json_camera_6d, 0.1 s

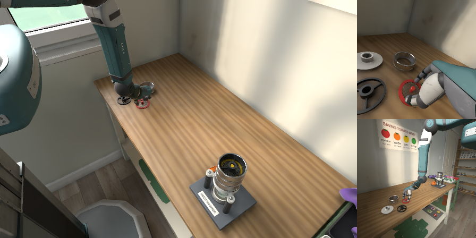R -180 -90 1046, -22 48 85, 75 -48 47, 25, tips 15 19 124, 15 75 126, 7 43 72. Camera 718, 0 -69 -72
{"arm": {"position": [-0.180, -0.090, 1.046], "rotation": [-0.629, -0.735, 0.254, 0.745, -0.476, 0.467], "gripper": 0.025, "thumb": [0.015, 0.019, 0.124], "index": [0.015, 0.075, 0.126], "middle": [0.007, 0.043, 0.072]}}

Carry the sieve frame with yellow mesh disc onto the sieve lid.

{"arm": {"position": [-0.180, -0.106, 1.028], "rotation": [-0.628, -0.735, 0.255, 0.746, -0.475, 0.467], "gripper": 0.039, "thumb": [0.015, 0.009, 0.124], "index": [0.015, 0.084, 0.126], "middle": [0.007, 0.044, 0.074]}}
